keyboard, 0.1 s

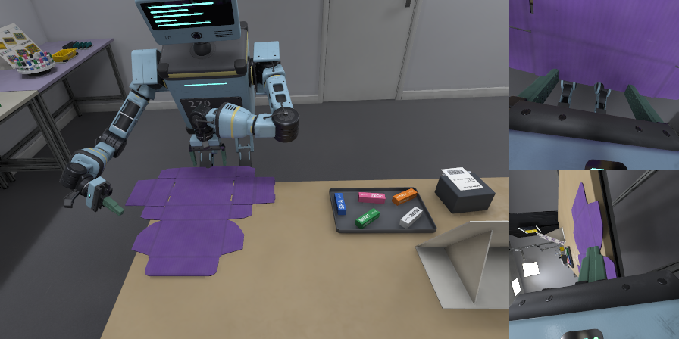R -497 721 775, 79 41 -45, -46 89 1, 0. L -230 743 1059, 0 100 -1, -100 0 5, 110. Base. Camera 782, -4 60 80, 100 6 0

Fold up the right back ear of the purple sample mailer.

R> d4 f2 s5 i1 q2 l3
